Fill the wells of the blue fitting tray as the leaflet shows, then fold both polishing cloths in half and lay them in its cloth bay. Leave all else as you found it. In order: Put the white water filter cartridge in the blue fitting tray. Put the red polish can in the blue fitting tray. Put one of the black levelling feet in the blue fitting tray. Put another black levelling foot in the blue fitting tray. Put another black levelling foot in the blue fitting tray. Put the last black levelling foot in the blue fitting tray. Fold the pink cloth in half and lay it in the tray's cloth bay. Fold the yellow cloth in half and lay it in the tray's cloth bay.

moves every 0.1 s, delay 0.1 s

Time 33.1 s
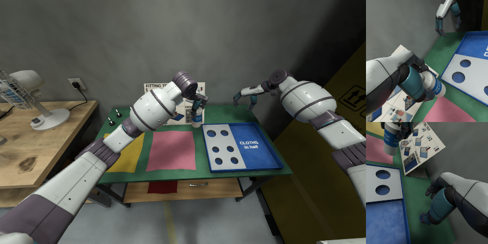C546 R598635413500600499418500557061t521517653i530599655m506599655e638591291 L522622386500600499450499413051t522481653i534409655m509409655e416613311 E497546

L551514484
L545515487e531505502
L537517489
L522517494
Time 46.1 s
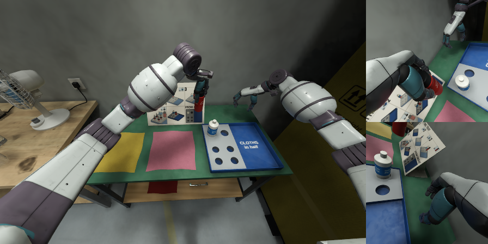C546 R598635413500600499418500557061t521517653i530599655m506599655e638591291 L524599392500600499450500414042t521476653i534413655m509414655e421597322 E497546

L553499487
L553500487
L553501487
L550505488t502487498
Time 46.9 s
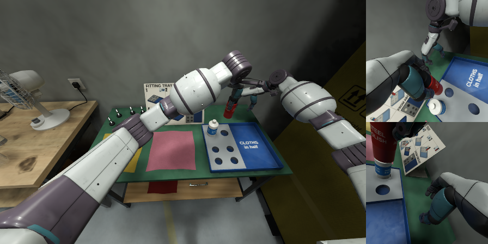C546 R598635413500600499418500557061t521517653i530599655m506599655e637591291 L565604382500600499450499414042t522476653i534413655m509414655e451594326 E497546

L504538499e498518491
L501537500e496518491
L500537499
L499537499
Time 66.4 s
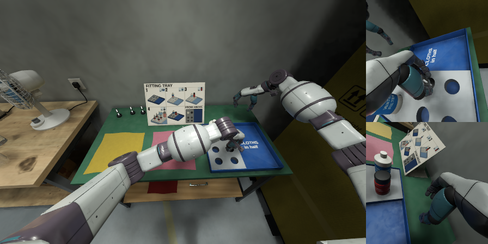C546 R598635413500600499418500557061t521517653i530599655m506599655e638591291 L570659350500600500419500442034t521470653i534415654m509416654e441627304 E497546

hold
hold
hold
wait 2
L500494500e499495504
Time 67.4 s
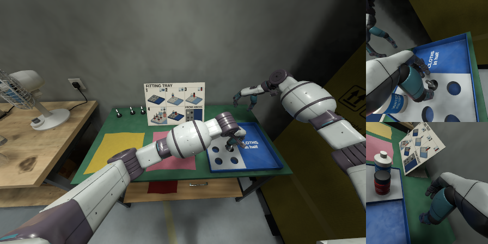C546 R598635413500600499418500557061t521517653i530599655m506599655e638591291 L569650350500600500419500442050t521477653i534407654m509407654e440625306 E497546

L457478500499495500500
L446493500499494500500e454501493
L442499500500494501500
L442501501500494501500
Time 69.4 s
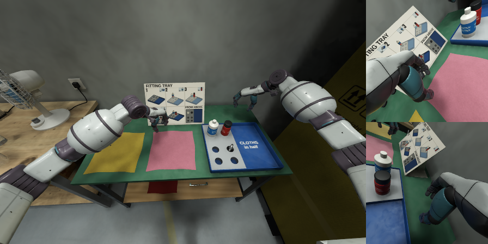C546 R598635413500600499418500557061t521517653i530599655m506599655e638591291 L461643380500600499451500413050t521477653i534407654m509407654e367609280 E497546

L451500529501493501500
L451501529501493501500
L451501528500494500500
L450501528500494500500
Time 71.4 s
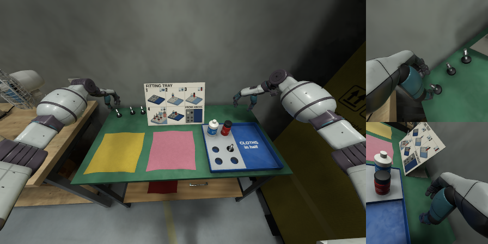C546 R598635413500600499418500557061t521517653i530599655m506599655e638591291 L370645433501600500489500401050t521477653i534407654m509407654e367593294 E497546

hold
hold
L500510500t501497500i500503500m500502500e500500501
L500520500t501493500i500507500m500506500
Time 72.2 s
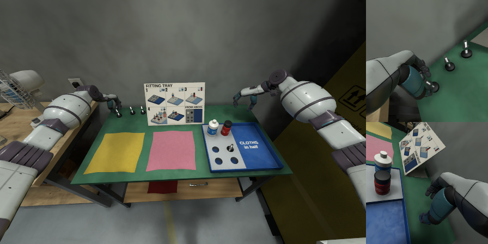C546 R598635413500600499418500557061t521517653i530599655m506599655e638591291 L370657433500600500489500401028t521467653i534419655m509417654e369596294 E497546

L500508500t500491500i499505500m500510500
Lt500492500i499505500m500504500
Lt500502500i500501500m500499500
Lt500496498i499505498m500502498
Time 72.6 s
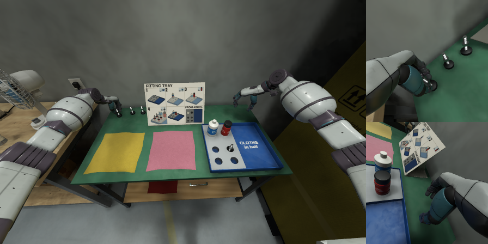C546 R598635413500600499418500557061t521517653i530599655m506599655e638591291 L370660433500600500489500401014t522460654i534426655m509426655e371597295 E497546

Lt501489496i499507497m500506497
Lt501489497i499506498m500505498
Lt501489497
Lm500504499
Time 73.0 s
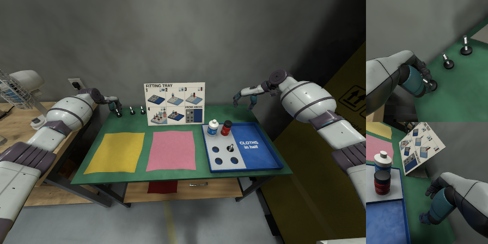C546 R598635413500600499418500557061t521517653i530599655m506599655e638591291 L370660433500600500489500401012t521460653i534428654m509427653e371597294 E497546

L500498500
L501488499i499506498
L504477497
L518475488500501500500
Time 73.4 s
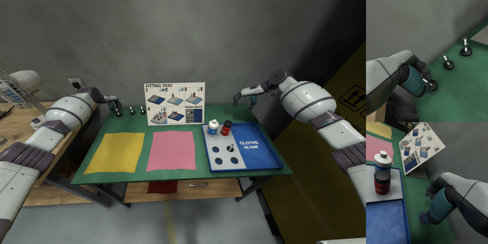C546 R598635413500600499418500557061t521517653i530599655m506599655e638591291 L370657433500600500489500401012t521459652i534428654m509426654e370597294 E497546

L533483477499503500500m500505498
L543492469499504500500t502488497i498507498m499506498e480506474
L545495468500503500500t502486496i498508498m499507497
L546498467499503499500t502485496
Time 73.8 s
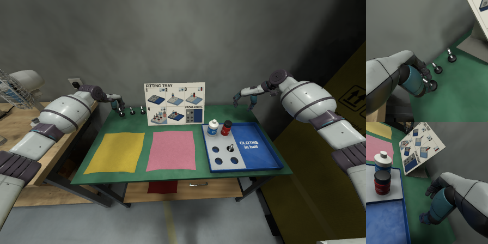C546 R598635413500600499418500557061t521517653i530599655m506599655e638591291 L384650423499600500486500401012t521459653i534428654m509427654e363597286 E497546

L547497467499504499500t502484495i498509497m500508497
L547497467499504499500
L548499467499504499500
L547498467499504499500
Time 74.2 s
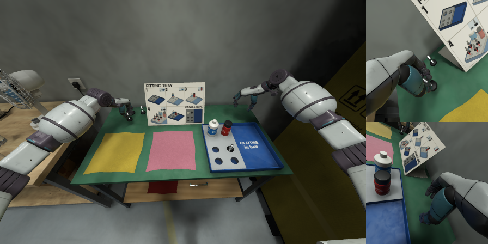C546 R598635413500600499418500557061t521517653i530599655m506599655e638591291 L403649409499600500481500402011t521459653i533428655m509427654e358600277 E497546

L547498468499504499500e497504490
L547498468499503500500e499504493
L548498468499503500500e501506495
L549499468499504499500
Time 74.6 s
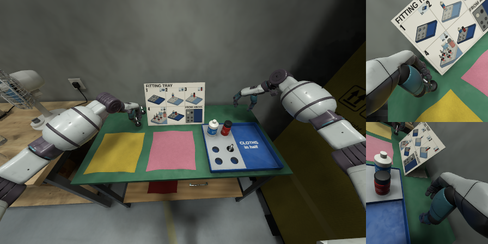C546 R598635413500600499418500557061t521517653i530599655m506599655e638591291 L423648396499600500476500403011t521459653i533428655m509427654e357603273 E497546

L549497471499504499500
L549497473499504500500
L550498473499504500500
L551498475500504500500
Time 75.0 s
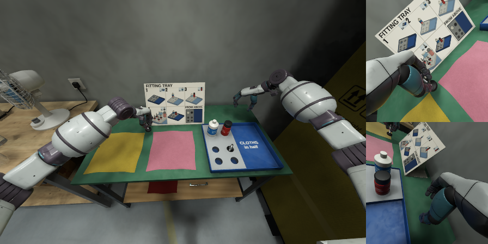C546 R598635413500600499418500557061t521517653i530599655m506599655e638591291 L443647383499600500471500404011t521459653i533428655m509427654e360607272 E497546

L552497477500503500500
L552498478499503500500e520512514
L553498479499504500500
L553496481500504500500
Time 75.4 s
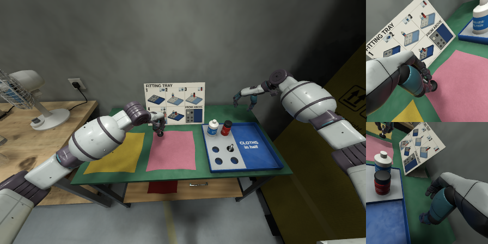C546 R598635413500600499418500557061t521517653i530599655m506599655e638591291 L465646373499600500466500406011t521459653i533428655m509427654e367613276 E497546

L554497481500504499500
L555497483500504499500
L555498484499503500500e535513520
L555498485499503500500e537511521
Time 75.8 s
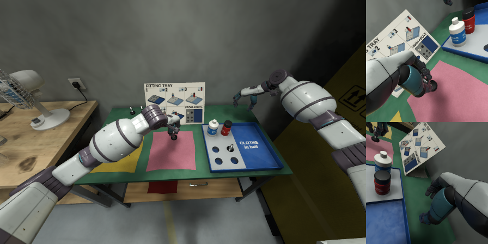C546 R598635413500600499418500557061t521517653i530599655m506599655e638591291 L488645366500600500461500408011t521459652i533428655m509427654e379619283 E497546

L555497486500504500500e538511520
L555497485500504500500e540511519
L555497485500503500500e542509518
L555497485500503500500e543508516
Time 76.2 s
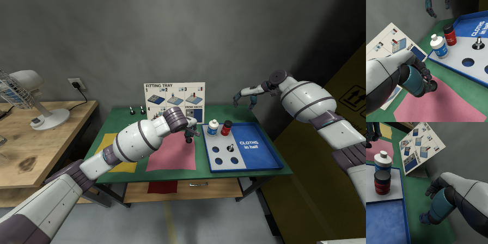C546 R598635413500600499418500557061t521517653i530599655m506599655e638591291 L511644359499600499457499410011t521459652i533428655m509427654e396624292 E497546

L555497486500504500500e544507515
L554498486501504500500e544506514
L554498486501504499500e544505513
L548501487500503499500e540504509
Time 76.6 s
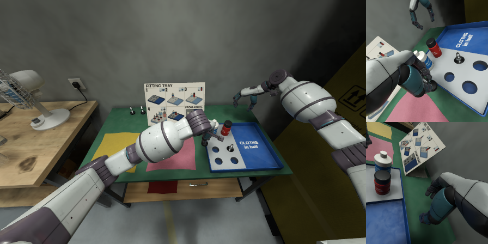C546 R598635413500600499418500557061t521517653i530599655m506599655e638591291 L534644353499600500452500412011t521459652i533428655m509427654e414627298 E497546

L539504489500502500500e533504505
L524510493e519504500
L510514497500501499500
L501511499
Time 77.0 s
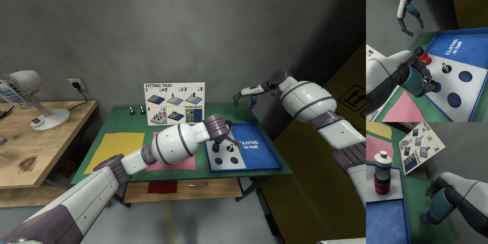C546 R598635413500600499418500557061t521517653i530599655m506599655e637591291 L547646350499600500450499413011t521459652i533428655m509427654e428628301 E497546

L499504500
hold
hold
L500500500
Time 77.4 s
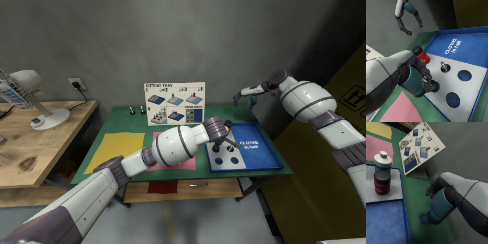C546 R598635413500600499418500557061t521517653i530599655m506599655e638591291 L548648349500600500449500414011t521459652i533428655m509427654e428630300 E497546

L501502500
L501504500
L501505499
L500505500
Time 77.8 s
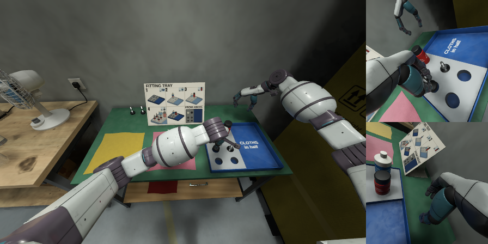C546 R598635413500600499418500557061t521517653i530599655m506599655e638591291 L548650349500600500449500414011t521459652i533428655m509427654e428630299 E497546

L500505500
L500505500
L500506500t501485496i499509497
L500506500
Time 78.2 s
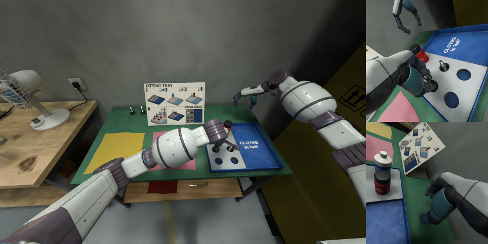C546 R598635413500600499418500557061t521517653i530599655m506599655e638591291 L548652349500600500449500414011t521459652i533428655m509427654e428631299 E497546

L500506500
L500505500
L500505500
L500505500
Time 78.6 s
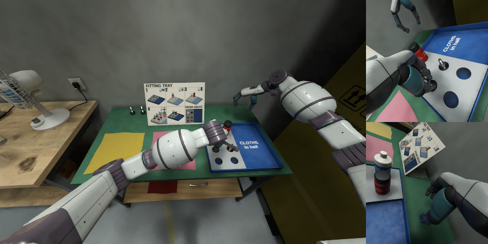C546 R598635413500600499418500557061t521517653i530599655m506599655e638591291 L548654349500600500449500414011t521459653i534428655m509427654e427632298 E497546

L500506500
L500506500
L500505500
L500505500
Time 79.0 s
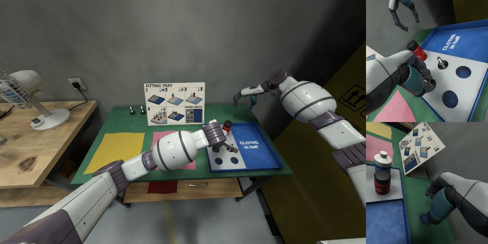C546 R598635413500600499418500557061t521517653i530599655m506599655e638591291 L548657349500600500449500414011t521459653i534428655m509427654e427632297 E497546

L500505500
L500505499
L500503499
L500502500
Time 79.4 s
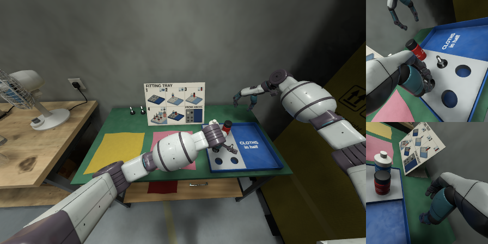C546 R598635413500600499418500557061t521517653i530599655m506599655e638591291 L548659349500600500449500414011t521459653i534428655m509427654e427633296 E497546

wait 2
Lt501488496i499506498m500506497
Lt500496499i499502499m500502499
Lt500501500i500499500m500499500
hold
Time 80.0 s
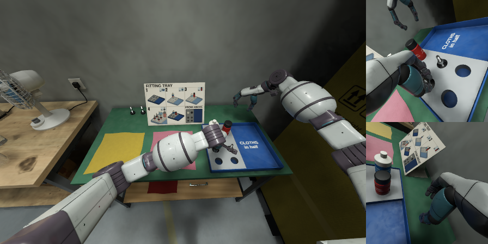C546 R598635413500600499418500557061t521517653i530599655m506599655e638591291 L548659349500600500449500414012t521460653i534429655m509428654e427633296 E497546

Li500499500m500499500
Lt500500499i500499500m500499500
Lt500502500i500497500m500497500
Lt500507500i500490500m500491500
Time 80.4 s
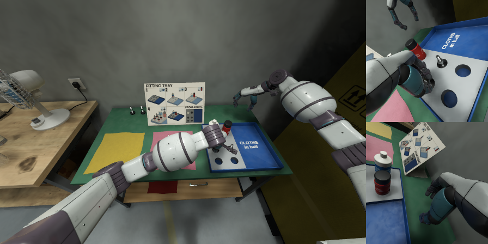C546 R598635413500600499418500557061t521517653i530599655m506599655e638591291 L548659349500600500449500414015t521462653i534427655m509426654e427633296 E497546

Lt500511500i499487500m500488500
Lt500512500i499487500m500488500
Lt500511500i499489500m500489500
Li500493500
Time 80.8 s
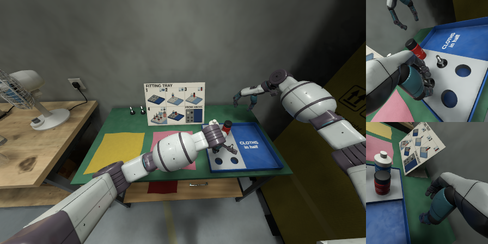C546 R598635413500600499418500557061t521517653i530599655m506599655e638591291 L548659349500600500449500414037t521472653i534414655m509414654e427633296 E497546

Lt501503500i500496500
hold
hold
hold
L500498500
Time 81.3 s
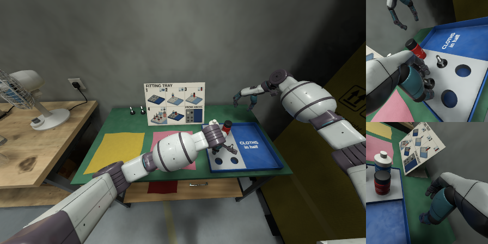C546 R598635413500600499418500557061t521517653i530599655m506599655e638591291 L548659349500600500449500414050t522478653i534407655m509407654e427633296 E497546

L500488500
L500474500e502490511
L500459500e505485517
L500450501e508482520
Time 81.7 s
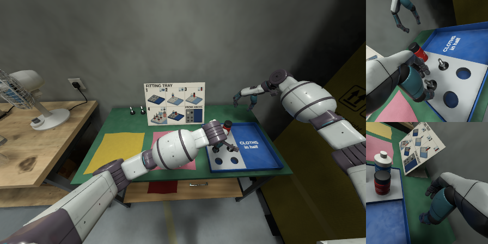C546 R598635413500600499418500557061t521517653i530599655m506599655e638591291 L548652349500600500450500414050t522478653i534407655m509407654e427632297 E497546

L500446500e511481521
L500444501500500501500e512479522
L497444503e509474524
L492446506e495458532
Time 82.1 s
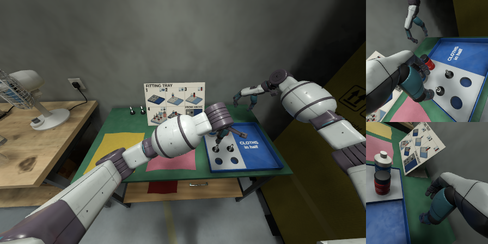C546 R598635413500600499418500557061t521517653i530599655m506599655e638591291 L548629349500600500449500414050t522478653i534407655m509407654e431624306 E497546

L481452513e475445535
L470461522e467453525
L460474528e465473509
L456483531e464486499
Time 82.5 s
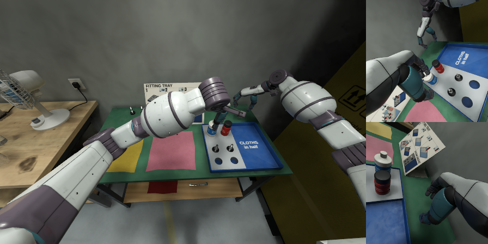C546 R598635413500600499418500557061t521517653i530599655m506599655e638591291 L539611356499600501449500414050t522478653i534407655m509407654e424606318 E497546

L454487532e464489495
L455488532e465488494
L455489532
L455488532
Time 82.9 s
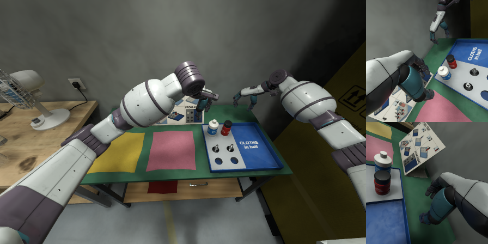C546 R598635413500600499418500557061t521517653i530599655m506599655e638591291 L520605369500600500449500414050t522478653i534407655m509407654e409600317 E497546

L454489532
L454490532e478497492
L454491532
L455492531
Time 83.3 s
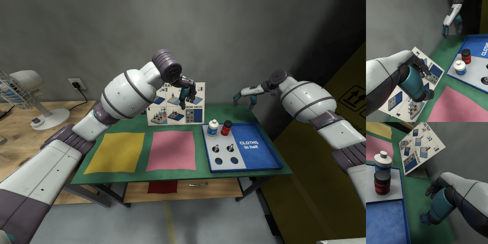C546 R598635413500600499418500557061t521517653i530599655m506599655e638591291 L501600383500600500449500414050t522478653i534407655m509407654e397596314 E497546

L455490532
L454493532
L454495533
L454495532
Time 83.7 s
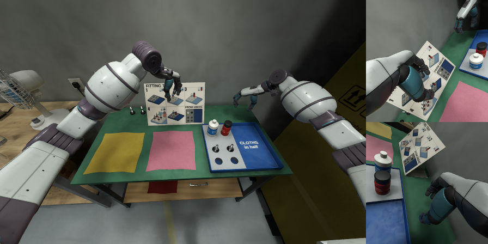C546 R598635413500600499418500557061t521517653i530599655m506599655e638591291 L482597396500600500449499414050t522478653i534407655m509407654e389593311 E497546

L454496532
L454497532
L454497533
L454498532
